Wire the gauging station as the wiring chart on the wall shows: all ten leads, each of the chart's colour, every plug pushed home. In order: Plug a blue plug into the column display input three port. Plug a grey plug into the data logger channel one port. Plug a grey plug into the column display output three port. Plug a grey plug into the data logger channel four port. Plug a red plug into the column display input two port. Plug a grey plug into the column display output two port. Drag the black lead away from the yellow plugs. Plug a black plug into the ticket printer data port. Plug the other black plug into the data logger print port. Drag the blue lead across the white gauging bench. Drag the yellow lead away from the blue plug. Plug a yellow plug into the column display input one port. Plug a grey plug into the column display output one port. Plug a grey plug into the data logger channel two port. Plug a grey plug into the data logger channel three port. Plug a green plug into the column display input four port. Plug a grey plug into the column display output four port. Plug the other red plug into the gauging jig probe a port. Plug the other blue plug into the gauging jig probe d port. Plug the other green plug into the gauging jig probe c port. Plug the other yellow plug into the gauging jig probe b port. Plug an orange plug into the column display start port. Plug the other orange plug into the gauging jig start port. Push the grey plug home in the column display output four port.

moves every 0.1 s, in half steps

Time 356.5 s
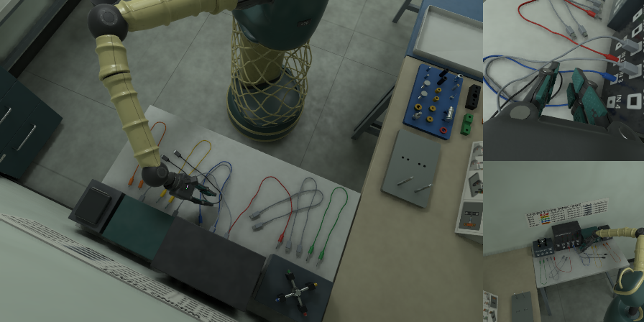C571 R472775311568570480473500404026e400684427

R499500502
hold
R500508500
R502520501
R501528502
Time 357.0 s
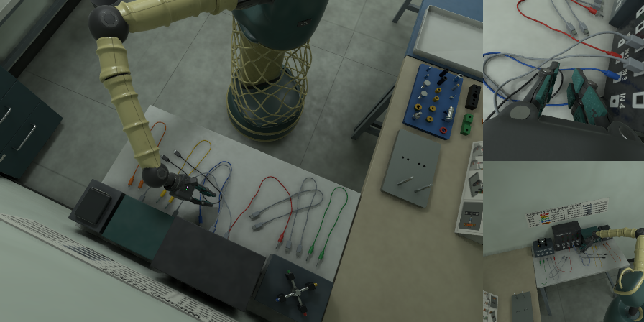C571 R472778311568570480473500404026e400685426

R503528503
R504524501
R504520501e500514494
R502516501
R501514502
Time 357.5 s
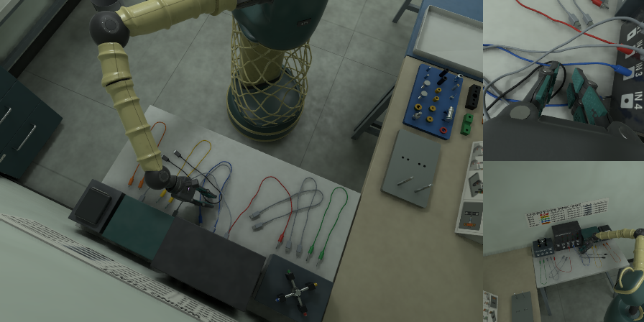C571 R472785311568570481473500404026e401687425

R501508502
hold
hold
R504498501500500500474
hold
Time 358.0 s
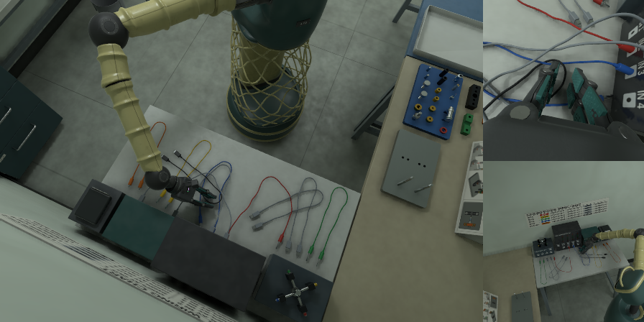C571 R472786311568570480473500404021e401688424

R503500503
hold
hold
hold
hold
